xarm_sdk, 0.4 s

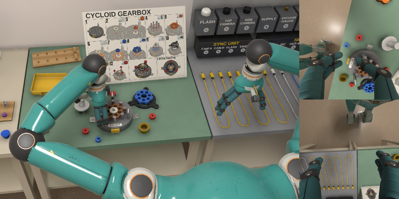R 346 -136 206, 0 0 -100, 0 100 0, 126, tips 0 -75 146, 12 74 147, -12 74 147. L 433 328 115, 0 0 -100, 97 23 0, 31, tips 0 25 145, 12 -24 147, -12 -24 146. Base. Camera -418 302 1081, 68 -12 -72, -13 -99 4
right.set_servo_cartesian([345.6, -135.7, 205.5, -180.0, 0.0, 180.0])
right.set_gripper_position(850)
right.move_thumb(0.0, -74.9, 145.6)
right.move_index(11.5, 73.6, 146.7)
right.move_middle(-11.5, 73.6, 146.7)
left.set_servo_cartesian([433.0, 328.3, 114.8, 179.8, 0.0, 103.2])
left.set_gripper_position(212)
left.move_thumb(0.0, 24.8, 145.4)
left.move_index(11.5, -23.7, 146.7)
left.move_middle(-11.5, -23.9, 146.5)
base.move(0.0, 0.0, 0.0)

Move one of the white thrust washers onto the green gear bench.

right.set_servo_cartesian([346.1, -135.9, 205.4, -180.0, 0.0, 180.0])
left.set_servo_cartesian([491.4, 291.7, 119.5, 180.2, -0.2, 93.4])
left.set_gripper_position(215)
left.move_thumb(0.0, 25.6, 145.5)
left.move_index(11.5, -24.5, 146.5)
left.move_middle(-11.5, -23.8, 146.7)
